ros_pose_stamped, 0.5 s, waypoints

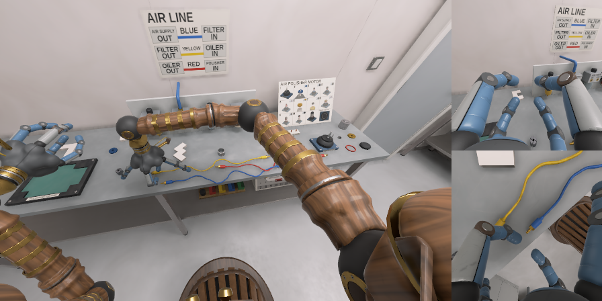R 565 238 72, 0 0 -100, -100 3 0, 34, tips 0 -27 163, 146 0 157, 0 27 163, -146 0 157. L 631 500 311, 98 -17 -6, -8 -71 70, 53, tips 0 36 179, 36 0 179, 0 -36 179, -37 0 179. Base. Camera 115 -10 671, 68 -12 -73, -17 -99 0
right_pose: {position: {x: 0.5650, y: 0.2377, z: 0.0720}, orientation: {x: 0.698, y: -0.716, z: 0.000, w: 0.001}}
right_gripper: {position: 0.0337}
right_thumb: {thumb_x: 0.0000, thumb_y: -0.0267, thumb_z: 0.1627}
right_index: {index_x: 0.1458, index_y: -0.0001, index_z: 0.1573}
right_middle: {middle_x: 0.0000, middle_y: 0.0266, middle_z: 0.1627}
right_ring: {ring_x: -0.1457, ring_y: -0.0001, ring_z: 0.1573}
left_pose: {position: {x: 0.6313, y: 0.4995, z: 0.3112}, orientation: {x: 0.694, y: 0.217, z: 0.610, w: 0.315}}
left_gripper: {position: 0.0531}
left_thumb: {thumb_x: 0.0000, thumb_y: 0.0363, thumb_z: 0.1788}
left_index: {index_x: 0.0363, index_y: 0.0000, index_z: 0.1788}
left_middle: {middle_x: 0.0000, middle_y: -0.0364, middle_z: 0.1787}
left_ring: {ring_x: -0.0368, ring_y: 0.0000, ring_z: 0.1791}
base: {forward: 0.0000, left: 0.0000, turn_left: 0.000}

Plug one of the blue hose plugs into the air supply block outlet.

right_pose: {position: {x: 0.5635, y: 0.2298, z: 0.0532}, orientation: {x: 0.707, y: -0.707, z: 0.000, w: 0.002}}
right_gripper: {position: 0.0339}
right_thumb: {thumb_x: 0.0000, thumb_y: -0.0266, thumb_z: 0.1627}
right_index: {index_x: 0.1462, index_y: -0.0001, index_z: 0.1573}
right_middle: {middle_x: 0.0000, middle_y: 0.0268, middle_z: 0.1634}
right_ring: {ring_x: -0.1463, ring_y: -0.0001, ring_z: 0.1573}
left_pose: {position: {x: 0.6315, y: 0.5000, z: 0.3119}, orientation: {x: 0.694, y: 0.217, z: 0.610, w: 0.315}}
left_gripper: {position: 0.0526}
left_thumb: {thumb_x: 0.0000, thumb_y: 0.0371, thumb_z: 0.1785}
left_index: {index_x: 0.0366, index_y: 0.0000, index_z: 0.1789}
left_middle: {middle_x: 0.0000, middle_y: -0.0365, middle_z: 0.1784}
left_ring: {ring_x: -0.0365, ring_y: 0.0000, ring_z: 0.1784}
